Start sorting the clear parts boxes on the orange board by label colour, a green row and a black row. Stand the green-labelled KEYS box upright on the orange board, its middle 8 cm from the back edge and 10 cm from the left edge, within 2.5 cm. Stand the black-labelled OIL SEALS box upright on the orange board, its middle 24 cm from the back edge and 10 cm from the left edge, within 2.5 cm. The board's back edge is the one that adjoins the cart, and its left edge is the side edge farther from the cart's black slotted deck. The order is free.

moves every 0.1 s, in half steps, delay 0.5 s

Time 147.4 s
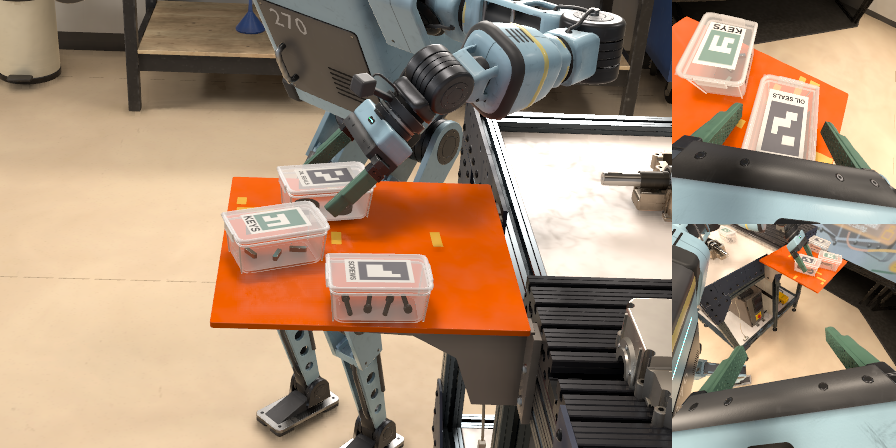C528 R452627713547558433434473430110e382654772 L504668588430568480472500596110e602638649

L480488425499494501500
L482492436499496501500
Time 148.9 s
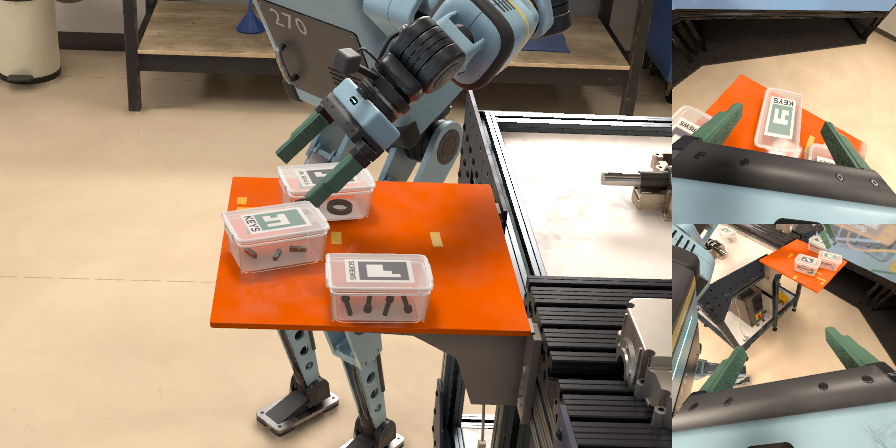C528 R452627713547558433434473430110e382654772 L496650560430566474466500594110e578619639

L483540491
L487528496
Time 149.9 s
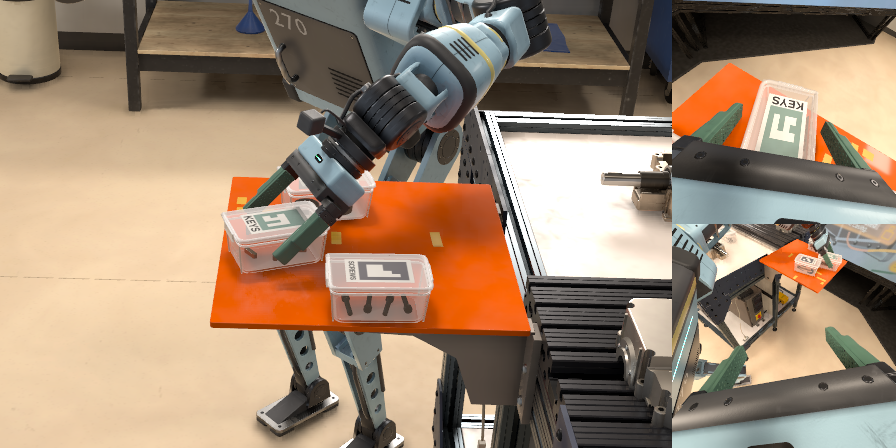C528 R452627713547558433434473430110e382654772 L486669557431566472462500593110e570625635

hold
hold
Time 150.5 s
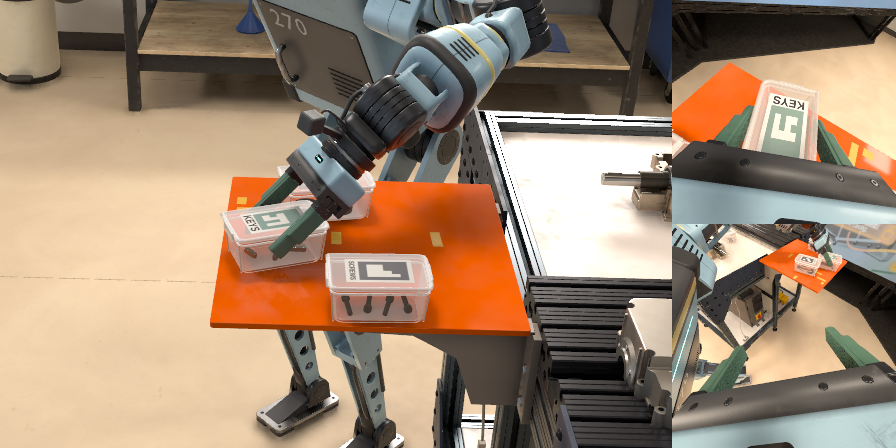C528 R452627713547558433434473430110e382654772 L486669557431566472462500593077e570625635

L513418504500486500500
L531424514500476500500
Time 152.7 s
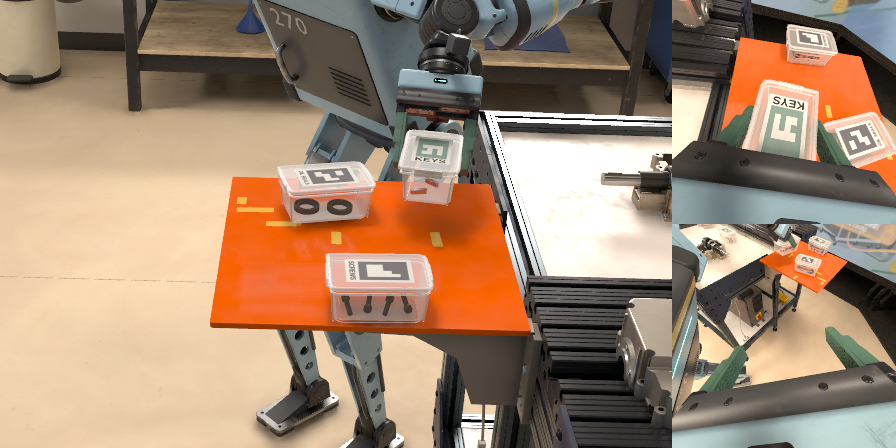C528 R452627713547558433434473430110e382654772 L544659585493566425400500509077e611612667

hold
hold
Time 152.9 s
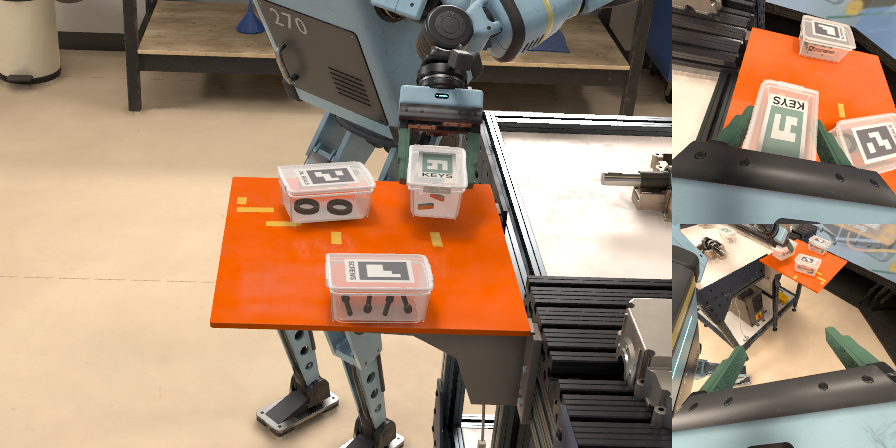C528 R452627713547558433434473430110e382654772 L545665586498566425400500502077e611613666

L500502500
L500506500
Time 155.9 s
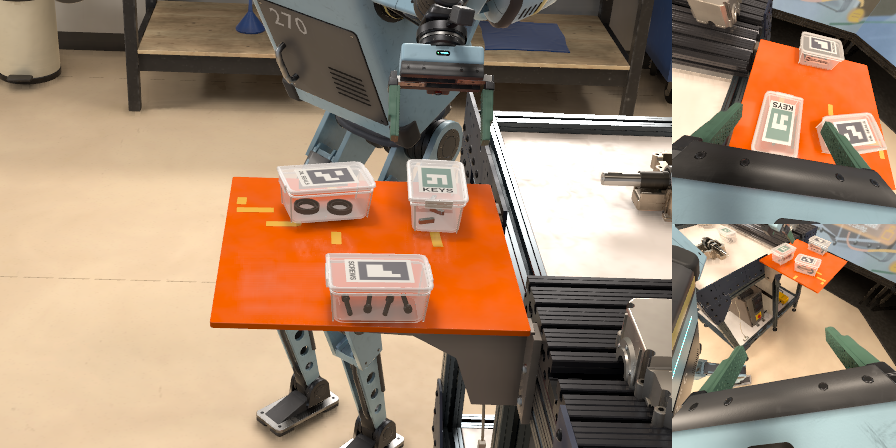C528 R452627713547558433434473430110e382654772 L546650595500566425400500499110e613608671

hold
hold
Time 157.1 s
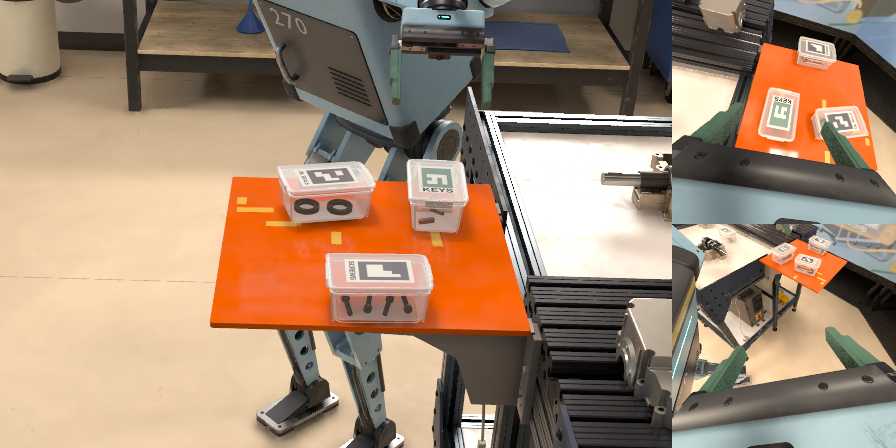C528 R452627713547558433434473430110e382654772 L546642602500566425400500499110e614604678

done
